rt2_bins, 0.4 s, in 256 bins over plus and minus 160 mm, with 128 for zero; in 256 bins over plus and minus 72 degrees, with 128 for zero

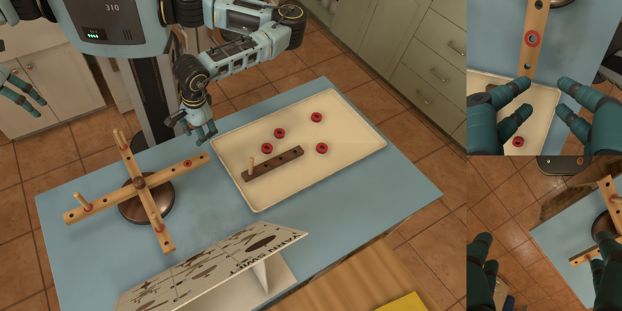R 411 -157 1106, 0 0 -100, 0 100 0, 112, tips 19 -66 131, 19 66 131, -19 66 131, -19 -66 131. L 354 273 959, 0 -1 -100, -70 -71 0, 28, tips 19 22 130, 19 -23 131, -19 -22 131, -19 22 131. Base. Camera 903 401 1689, -55 -3 -83, -6 100 1

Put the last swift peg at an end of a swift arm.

0 128 128 128 128 128 128 0 128 128 128 128 128 128 128 128 128 128 128 128 138 192 120 128 128 128 191 128 128 128 128 128 128 128 128 128 128 128 128 128 128 128
